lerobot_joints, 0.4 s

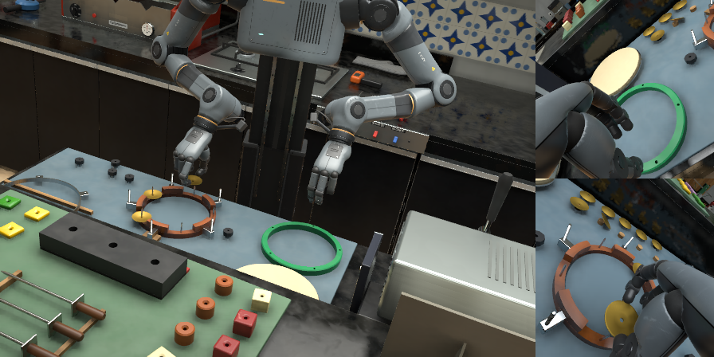R joints -21 33 -44 123 -27 -75 78, 359 -185 74, 0 1 -100, 90 -44 0, 23, tips 17 19 108, 26 74 108, 6 44 67, -13 41 59. L joints -8 51 -45 132 -1 -62 50, 395 146 124, 0 1 -100, -97 25 0, 34, tips 17 -22 123, 26 -72 124, 6 -72 125, -13 -40 67. Torso joints 939. Base. Camera 1632 66 815, -88 -4 -48, -12 98 14
{"right_j1.pos": -20.7, "right_j2.pos": 33.4, "right_j3.pos": -43.6, "right_j4.pos": 123.4, "right_j5.pos": -27.1, "right_j6.pos": -75.0, "right_j7.pos": 78.2, "right_grip.pos": 24, "right_thumb_x.pos": 17.0, "right_thumb_y.pos": 19.1, "right_thumb_z.pos": 107.7, "right_index_x.pos": 26.4, "right_index_y.pos": 73.8, "right_index_z.pos": 108.5, "right_middle_x.pos": 5.6, "right_middle_y.pos": 44.0, "right_middle_z.pos": 67.3, "right_ring_x.pos": -13.4, "right_ring_y.pos": 41.3, "right_ring_z.pos": 59.4, "left_j1.pos": -7.6, "left_j2.pos": 50.7, "left_j3.pos": -45.5, "left_j4.pos": 132.4, "left_j5.pos": -1.2, "left_j6.pos": -61.5, "left_j7.pos": 50.1, "left_grip.pos": 35, "left_thumb_x.pos": 17.0, "left_thumb_y.pos": -21.5, "left_thumb_z.pos": 123.4, "left_index_x.pos": 25.8, "left_index_y.pos": -71.8, "left_index_z.pos": 124.4, "left_middle_x.pos": 5.6, "left_middle_y.pos": -72.1, "left_middle_z.pos": 124.7, "left_ring_x.pos": -13.1, "left_ring_y.pos": -40.0, "left_ring_z.pos": 67.0, "t1.pos": 938.8, "forward.pos": 0.0, "left.pos": 0.0, "turn_left.pos": 0.0}

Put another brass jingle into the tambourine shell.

{"right_j1.pos": -22.6, "right_j2.pos": 34.4, "right_j3.pos": -44.7, "right_j4.pos": 123.1, "right_j5.pos": -28.4, "right_j6.pos": -72.7, "right_j7.pos": 79.2, "right_grip.pos": 20, "right_thumb_x.pos": 17.9, "right_thumb_y.pos": 21.0, "right_thumb_z.pos": 106.6, "right_index_x.pos": 26.5, "right_index_y.pos": 71.5, "right_index_z.pos": 108.0, "right_middle_x.pos": 5.6, "right_middle_y.pos": 44.0, "right_middle_z.pos": 67.2, "right_ring_x.pos": -13.2, "right_ring_y.pos": 40.8, "right_ring_z.pos": 60.1, "left_j1.pos": -7.7, "left_j2.pos": 50.8, "left_j3.pos": -45.4, "left_j4.pos": 132.5, "left_j5.pos": -1.2, "left_j6.pos": -61.6, "left_j7.pos": 50.1, "left_grip.pos": 36, "left_thumb_x.pos": 17.0, "left_thumb_y.pos": -21.4, "left_thumb_z.pos": 123.4, "left_index_x.pos": 25.7, "left_index_y.pos": -71.8, "left_index_z.pos": 124.4, "left_middle_x.pos": 5.6, "left_middle_y.pos": -71.9, "left_middle_z.pos": 124.2, "left_ring_x.pos": -13.1, "left_ring_y.pos": -40.0, "left_ring_z.pos": 67.1, "t1.pos": 938.1, "forward.pos": 0.0, "left.pos": 0.0, "turn_left.pos": 0.0}
